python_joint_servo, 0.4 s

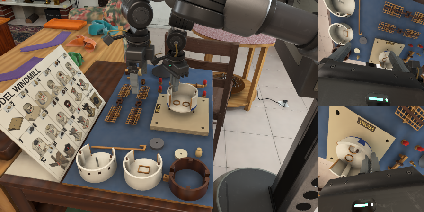R joints 103 0 -121 92 -58 12 -39, 506 -28 113, 0 1 -100, 65 -76 -1, 6. L joints 109 15 -106 76 -84 20 149, 600 163 256, 0 0 -100, 0 -100 0, 110. Torso joints 755. Base. Camera 432 808 661, 13 -78 -61, -99 -17 1
right.servo_j([1.799, -0.006, -2.114, 1.604, -1.012, 0.215, -0.674])
right.gripper.move(0.006)
left.servo_j([1.894, 0.259, -1.850, 1.322, -1.463, 0.350, 2.609])
left.gripper.move(0.110)
torso.move(0.755)
base.move(0.000, 0.000, 0.000)

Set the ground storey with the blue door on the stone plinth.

right.servo_j([1.768, -0.038, -2.142, 1.555, -0.988, 0.210, -0.766])
right.gripper.move(0.000)
left.servo_j([1.894, 0.259, -1.849, 1.323, -1.463, 0.349, 2.610])
